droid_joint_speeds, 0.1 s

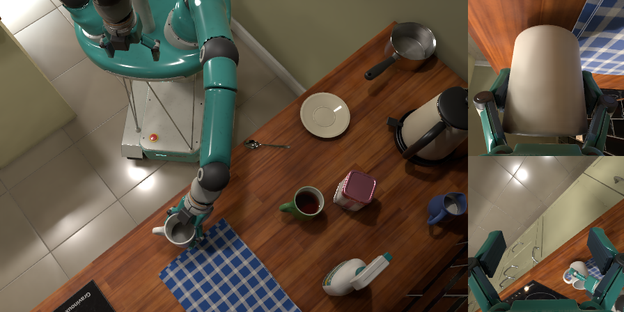R joints -52 31 67 -12 98 52, 365 74 290, 0 0 -100, 0 100 0, 96. L joints 5 54 48 7 51 -51, 746 207 69, 46 -36 -81, 61 79 0, 76. Torso joints 534. Camera 888 349 1139, -32 -2 -95, -8 100 1

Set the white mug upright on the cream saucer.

[0.00, 0.01, -0.01, 0.00, 0.00, 0.00, 0.00, 0.00, 0.01, -0.05, 0.00, 0.04, 0.01, 0.31, 0.000]
